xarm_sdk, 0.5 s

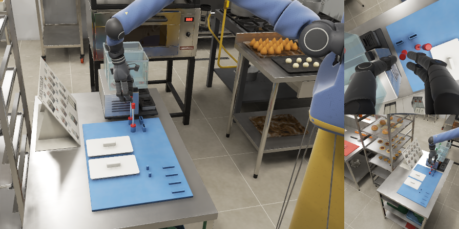R 283 -974 164, -17 18 -97, 94 34 -10, 24, tips 0 -24 176, 15 23 178, -15 24 177. Base. Camera 1535 -42 1000, -75 -42 -51, -51 86 6
arm.set_servo_cartesian([283.1, -973.7, 164.1, -174.2, -12.8, 108.7])
arm.set_gripper_position(136)
arm.move_thumb(0.0, -23.5, 175.9)
arm.move_index(15.2, 22.5, 177.8)
arm.move_middle(-15.2, 24.1, 177.4)
base.move(0.0, 0.0, 0.0)

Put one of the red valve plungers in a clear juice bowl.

arm.set_servo_cartesian([283.1, -973.3, 164.0, -174.2, -12.6, 108.8])
arm.set_gripper_position(99)
arm.move_thumb(0.0, -20.4, 176.9)
arm.move_index(15.2, 17.9, 178.4)
arm.move_middle(-15.2, 20.2, 178.0)
